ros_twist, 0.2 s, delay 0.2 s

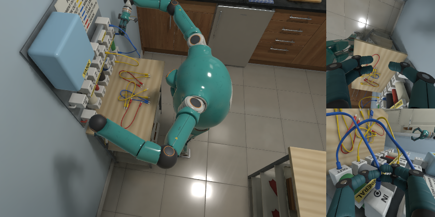R 530 -285 1147, 8 86 -51, -15 51 84, 0, tips 0 -10 130, 12 6 131, -12 5 131. L 414 408 1132, 5 -17 -98, 97 25 0, 30, tips 0 25 129, 12 -23 130, -12 -23 131. Base. Camera 94 749 2109, 7 -48 -88, -99 -15 0

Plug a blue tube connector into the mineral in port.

right_twist: {linear: {x: 0.018, y: 0.001, z: 0.001}, angular: {x: 0.00, y: 0.00, z: 0.00}}
right_gripper: {position: 0.000}
right_thumb: {thumb_x: 0.000, thumb_y: 0.000, thumb_z: 0.000}
right_index: {index_x: 0.000, index_y: 0.000, index_z: 0.000}
right_middle: {middle_x: 0.000, middle_y: 0.000, middle_z: 0.000}
left_twist: {linear: {x: 0.000, y: 0.000, z: 0.000}, angular: {x: 0.00, y: 0.00, z: 0.00}}
left_gripper: {position: 0.031}
left_thumb: {thumb_x: 0.000, thumb_y: 0.000, thumb_z: 0.000}
left_index: {index_x: 0.000, index_y: 0.000, index_z: 0.000}
left_middle: {middle_x: 0.000, middle_y: 0.000, middle_z: 0.000}
cmd_vel: {linear: {x: 0.000, y: 0.000}, angular: {z: 0.00}}
